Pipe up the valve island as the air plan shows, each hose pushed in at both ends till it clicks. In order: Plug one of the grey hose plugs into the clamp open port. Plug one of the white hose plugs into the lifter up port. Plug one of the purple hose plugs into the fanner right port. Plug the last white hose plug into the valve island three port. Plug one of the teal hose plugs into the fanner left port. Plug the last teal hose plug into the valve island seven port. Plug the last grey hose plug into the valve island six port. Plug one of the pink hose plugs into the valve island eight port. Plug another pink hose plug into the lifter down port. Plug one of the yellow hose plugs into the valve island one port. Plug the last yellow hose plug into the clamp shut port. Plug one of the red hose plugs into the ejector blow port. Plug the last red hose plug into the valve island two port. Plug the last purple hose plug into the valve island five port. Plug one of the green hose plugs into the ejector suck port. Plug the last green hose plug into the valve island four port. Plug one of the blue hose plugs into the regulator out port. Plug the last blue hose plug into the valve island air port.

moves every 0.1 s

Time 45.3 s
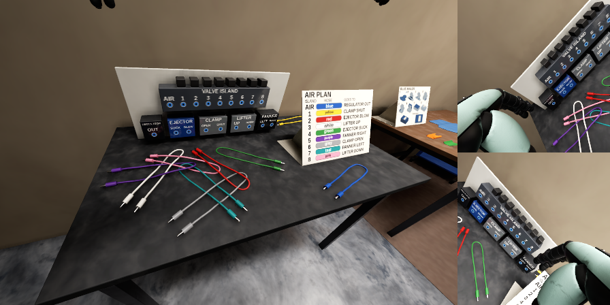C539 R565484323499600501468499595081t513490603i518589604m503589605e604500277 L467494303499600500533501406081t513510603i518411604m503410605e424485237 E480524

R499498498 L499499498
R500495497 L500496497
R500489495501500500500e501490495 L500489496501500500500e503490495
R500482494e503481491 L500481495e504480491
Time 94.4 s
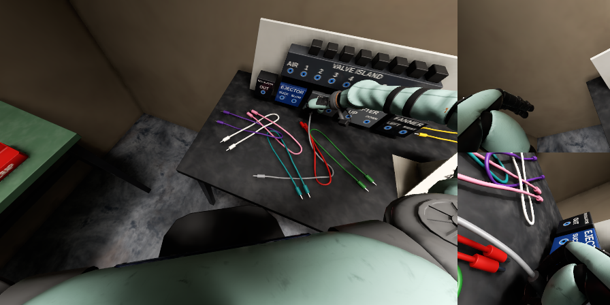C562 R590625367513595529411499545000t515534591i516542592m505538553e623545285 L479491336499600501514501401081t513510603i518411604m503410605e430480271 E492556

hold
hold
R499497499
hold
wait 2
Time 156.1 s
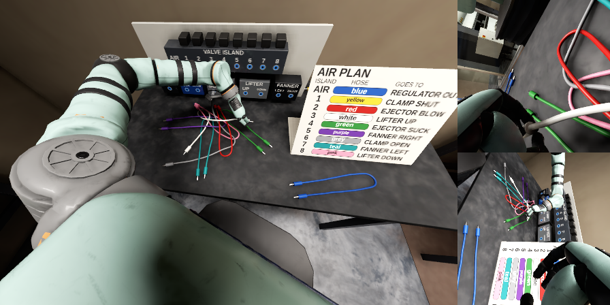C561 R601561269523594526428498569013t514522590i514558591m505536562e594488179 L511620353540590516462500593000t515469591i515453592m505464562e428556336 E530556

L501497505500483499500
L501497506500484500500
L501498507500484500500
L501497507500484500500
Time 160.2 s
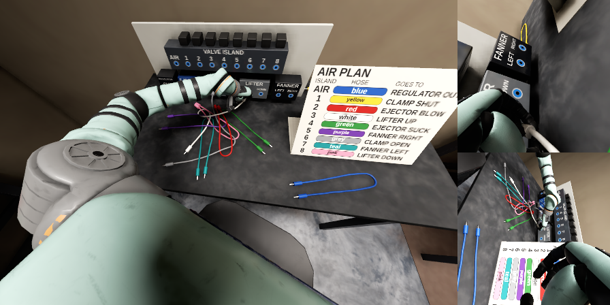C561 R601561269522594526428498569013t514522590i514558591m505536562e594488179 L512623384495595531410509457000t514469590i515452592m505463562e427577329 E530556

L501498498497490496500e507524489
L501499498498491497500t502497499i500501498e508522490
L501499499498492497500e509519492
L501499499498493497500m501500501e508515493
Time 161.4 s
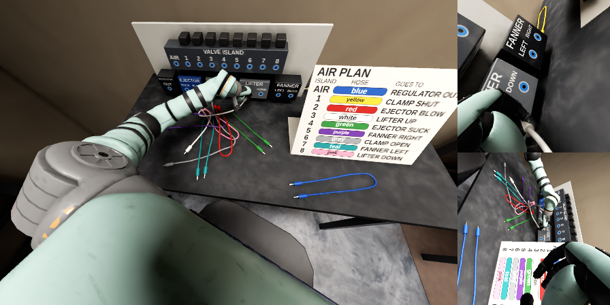C561 R601561269523594526428498569013t514522590i514558591m505536562e594488179 L512623384497597524422512439000t515468590i515452592m505463563e432590323 E530556

hold
hold
L499498500500500499500
L498496500499500497500
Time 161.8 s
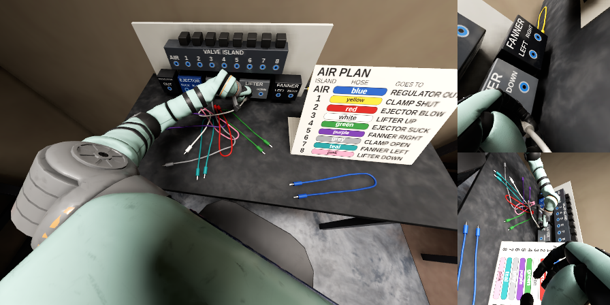C561 R601561269523594526428498569013t514522590i514558591m505536562e594488179 L512623384497597524422513439000t515468590i515452592m505463562e432590323 E530556

L496495500498499496500t500501500
L496495501498498495500
L496495501498498494500
L496495501498499495500e499507494
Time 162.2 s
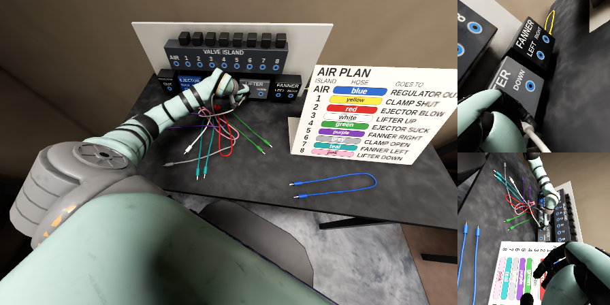C561 R601561269523594526428498569013t514522590i514558591m505536562e594488179 L511622384503598521424516438000t515469590i515452592m505463563e430591322 E530556

L496496501499500496500e502509494
L498498500499500497500e502507495
Le502503498
hold
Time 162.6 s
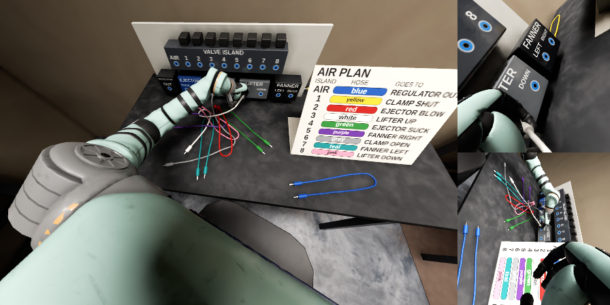C561 R601561269523594526428498569013t514522590i514558591m505536562e594488179 L510621385509598519425519437000t515469590i515452591m505463563e430594320 E530556

hold
Lm501500500
Lt500499501i499500500
hold
L500499500
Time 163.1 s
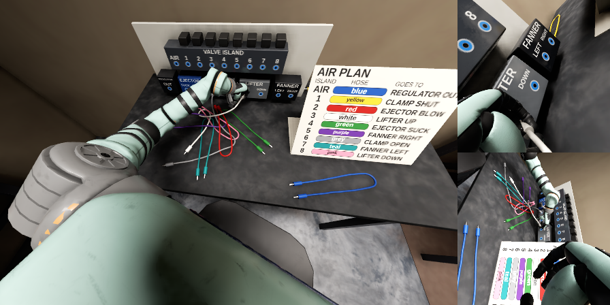C561 R601561269522594526428498569013t514522590i514558591m505536562e594488179 L510621385509598519425519437000t514469591i515452592m506463562e430594320 E530556

L500499501t501499500
L500499501
hold
L501499500t501499499
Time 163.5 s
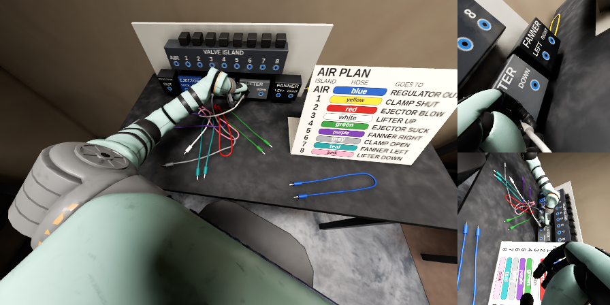C561 R601561269523594526428498569013t514522590i514558591m505536562e594488179 L510622385509598519425519437000t514469591i515452592m506463562e431594320 E530556

Lm499500501
L500498501
L500498501
L501499501t501500499
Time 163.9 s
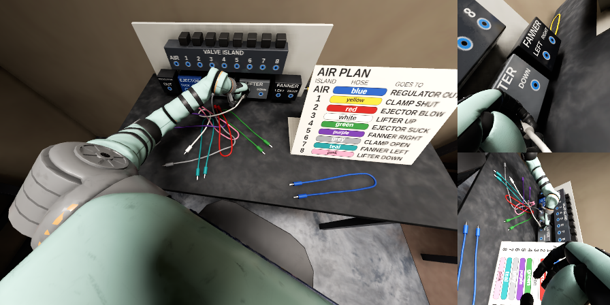C561 R601561269523594526428498569013t514522590i514558591m505536562e594488179 L511622386509598519425519437000t515469591i515452592m505463563e431594320 E530556

hold
L501499500
L502499501
L502499501
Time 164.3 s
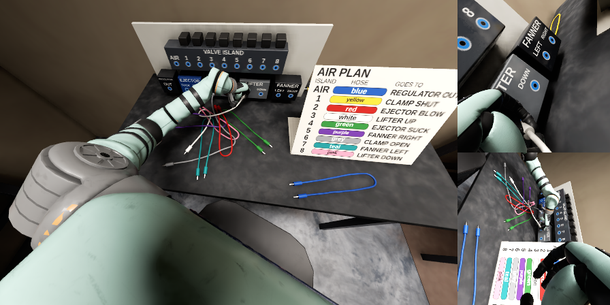C561 R601561269523594526428498569013t514522590i514558591m505536562e594488179 L512622387509598519425519437000t515470590i515452592m505463563e432594321 E530556

L501499500t500498499
L501499500m499500500
L499498499m499500500
Lm500501500
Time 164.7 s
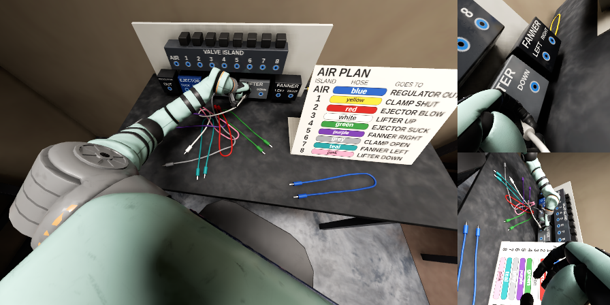C561 R601561269522594526428498569013t514522590i514558591m505536562e594488179 L512622387509598519425519437000t515470590i515452592m505463562e433594321 E530556

Lt500497499m501500500
Li500501499
hold
Lm500500501
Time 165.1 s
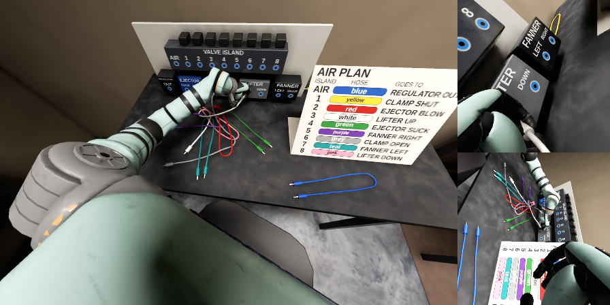C561 R601561269523594526428498569013t514522590i514558591m505536562e594488179 L512622386509598519425519437000t515470590i515452592m506464561e432594321 E530556

hold
Lt500497499m499500502
hold
hold
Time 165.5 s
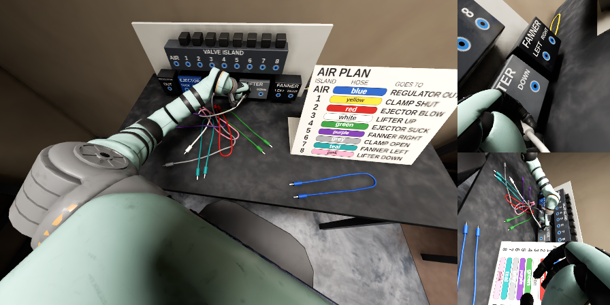C561 R601561269523594526428498569013t514522590i514558591m505536562e594488179 L512622386509598519425519437000t514469590i515452592m505464562e432594321 E530556

hold
Li500501498
Lm500499502
hold
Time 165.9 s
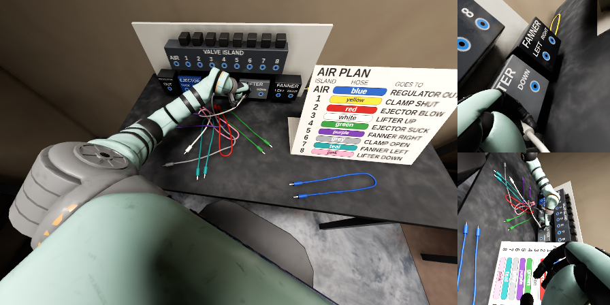C561 R601561269523594526428498569013t514522590i514558591m505536562e594488179 L512622386509598519425519437000t514469591i515452591m505464562e432594321 E530556

Li500502499
hold
Lt501496499m501500502
hold
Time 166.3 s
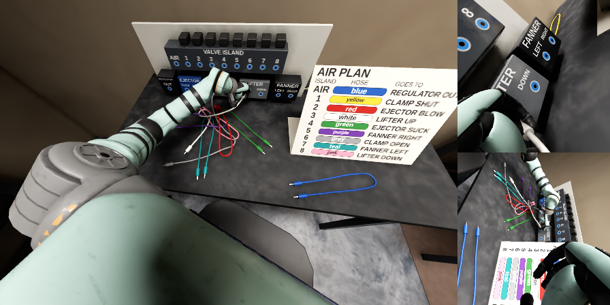C561 R601561269523594526428498569013t514522590i514558591m505536562e594488179 L512622386509598519425519437000t514469591i515452591m505463562e432594321 E530556

Li500502499
hold
hold
Lt500497498
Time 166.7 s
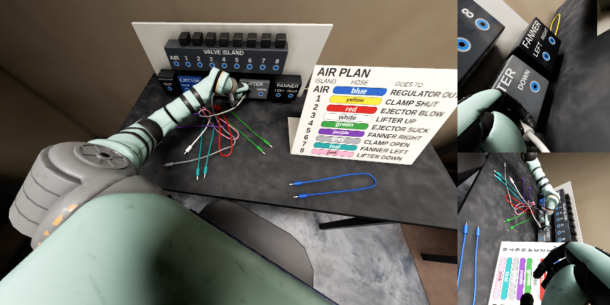C561 R601561269523594526428498569013t514522590i514558591m505536562e594488179 L512622386509598519425519437000t515469591i515452592m506464562e432594321 E530556

hold
Li500503499
Lt500496497m499500501
hold
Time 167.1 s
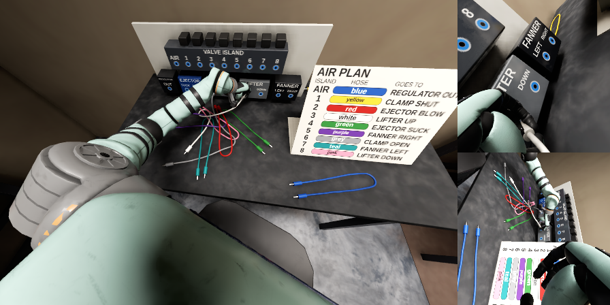C561 R601561269522594526428498569013t514522590i514558591m505536562e594488179 L512622386509598519425519437000t514469591i515452592m506464562e432594321 E530556

Lt501496497
hold
hold
Li500501499
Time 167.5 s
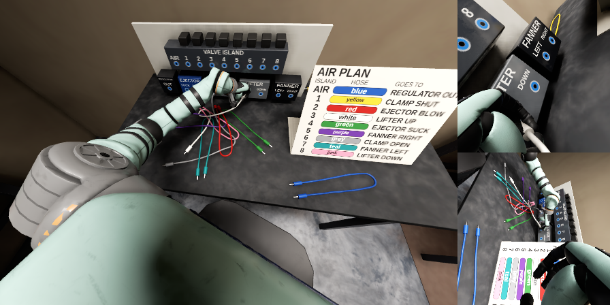C561 R601561269522594526428498569013t514522590i514558591m505536562e594488179 L512622386509598519425519437000t515469590i515453592m505464562e432594321 E530556

hold
hold
Lt500496498
hold
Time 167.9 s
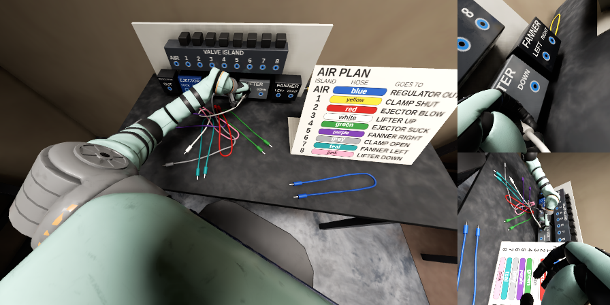C561 R601561269523594526428498569013t514522590i514558591m505536562e594488179 L512622386509598519425519437000t515469590i515453592m505464562e432594321 E530556

hold
Li500501498m500499502
hold
hold
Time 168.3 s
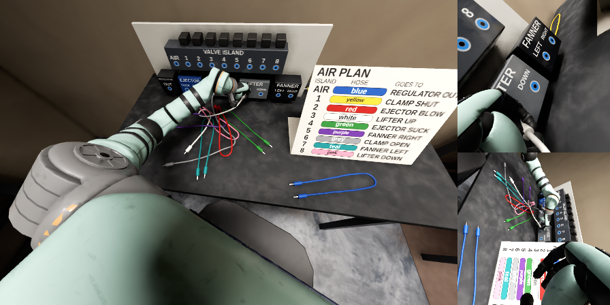C561 R601561269523594526428498569013t514522590i514558591m505536562e594488179 L512622386509598519425519437000t515469590i515452592m505463562e432594321 E530556

Li500501499
Lm500500502
L500499499500501500500
L500499497501502502500
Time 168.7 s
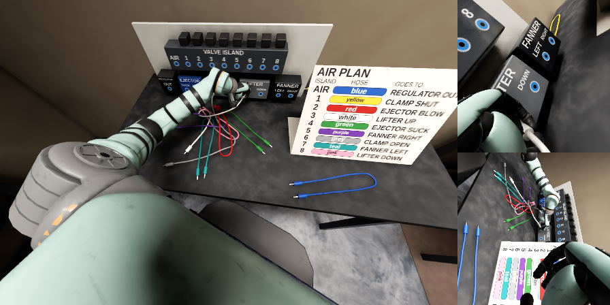C561 R601561269523594526428498569013t514522590i514558591m505536562e594488179 L512622386509598519424519438000t515469590i515452591m505463562e432594321 E530556

L500500495503503503500
L501500492504505504500
L501500490504506506500
L501501491505506506500t500497499
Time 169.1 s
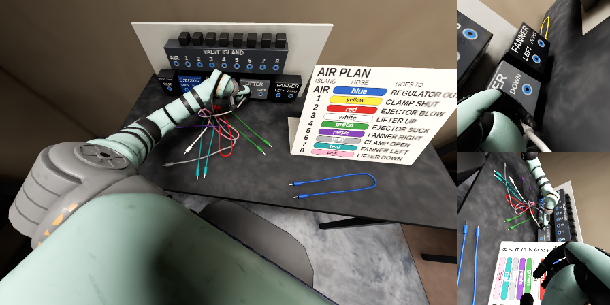C561 R601561269522594526428498569013t514522590i514558591m505536562e594488179 L512623384505597523420517443000t515468590i515452592m505463562e431593320 E530556

L502502492505507506500m499501502
L502503493504507506500
L502503494504506505500t500498498i500502499
L502504493505506505500m500500502
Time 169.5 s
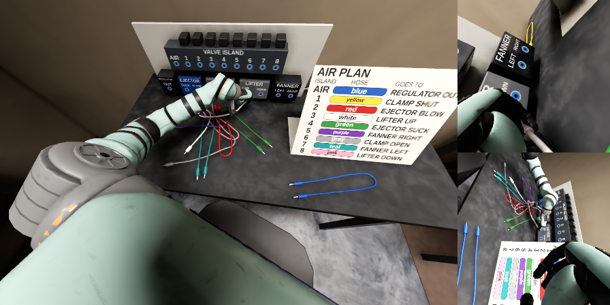C561 R601561269523594526428498569013t514522590i514558591m505536562e594488179 L513625381498595531412513454000t515468591i515452592m505464562e431593321 E530556

L502505493505507506500
L502505494504507506500
L502506495504506506500
L502507495505506506500
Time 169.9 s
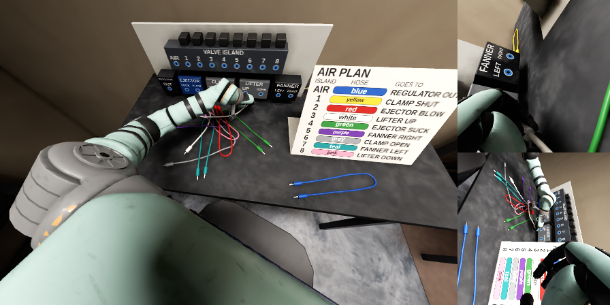C561 R601561269523594526428498569013t514522590i514558591m505536562e594488179 L514628379493592538407507464000t515469590i515452592m505464562e431592321 E530556

L503507495505506505500e501498502
L503506496504506504500e501495504
L501505497503505504500m501500502e501494505
L500504498502503503500e501494504
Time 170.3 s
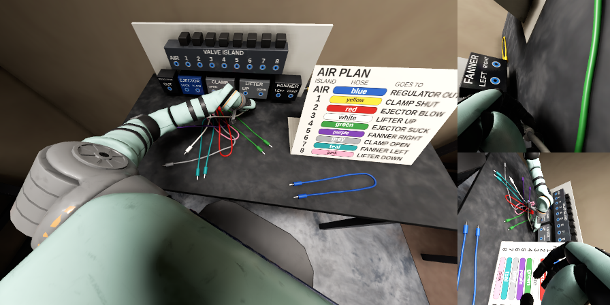C561 R601561269523594526428498569013t514522590i514558591m505536562e594488179 L515631378490589545404502473000t515469590i515452592m505464562e431591322 E530556

L500503498502502502500e501496503
Li500502498m500499502
hold
hold
hold
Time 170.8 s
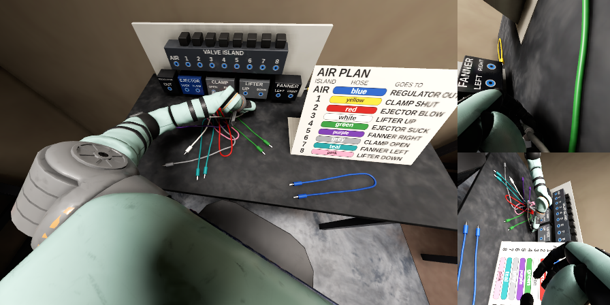C561 R601562269522594526428498569013t514522590i514558591m505536562e594488179 L515632377489588547403501474000t515469590i515452592m506464562e431590323 E530556

Lt500504500i499496499
Lt500511500i498489498
Lt499517501i497482498m499499502
Lt497522500i496479498
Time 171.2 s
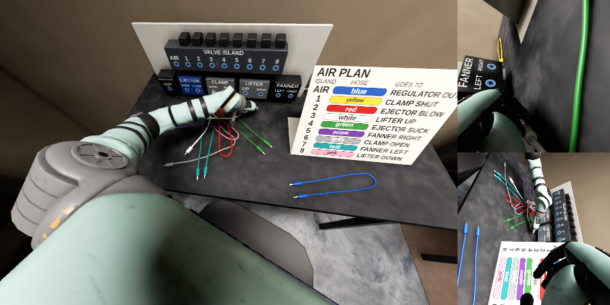C561 R601562269522594526428498569013t514522590i514558591m505536562e594488179 L515632377489588546403501474018t514481591i514438590m505463564e431590323 E530556

Lt498518499i498486499m499500500
Lt499509499i499496501m500501499
Lt500500499i500502502
Lt500496499i500504502
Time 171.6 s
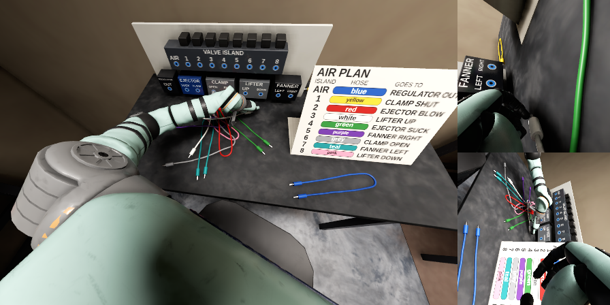C561 R601562269523594526428498569013t514522590i514558591m505536562e594488179 L515632377489588547403501474033t512492591i513430591m505464563e431590323 E530556

Lm500500499
Li500504501
hold
hold
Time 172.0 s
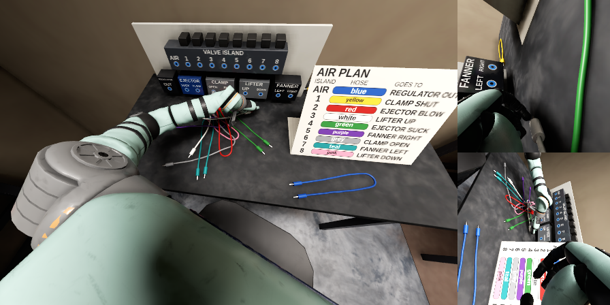C561 R601562269522594526428498569013t514522590i514558591m505536562e594488180 L515632377489588547403501474029t512489590i513432592m505464562e431590323 E530556

L498496500500502500500t501498500i501504500
L498493500500505500500t501495500i501506500
L499490499500509500500t501496500i500501499
L498490499501512500500t500495499i500504498m500500499
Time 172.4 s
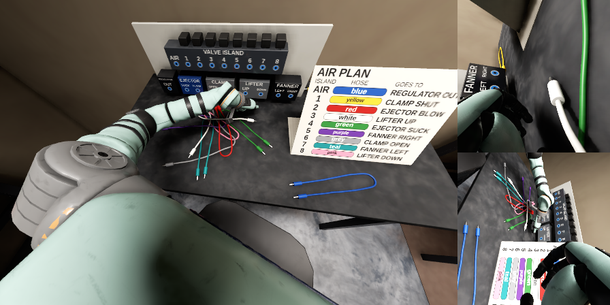C561 R601562269522594526428498569013t514522590i514558591m505536562e594488179 L515629377494588548401501485023t513485590i513436591m505464562e429587324 E530556

L499493499501515500500t500501500i500501500m501500500
L499496499500517500500t500501500i500502500m501500500
L499498499500517500500t501495500i501506499m500500498
L499499499501517499500t500501500i500501500m499500500
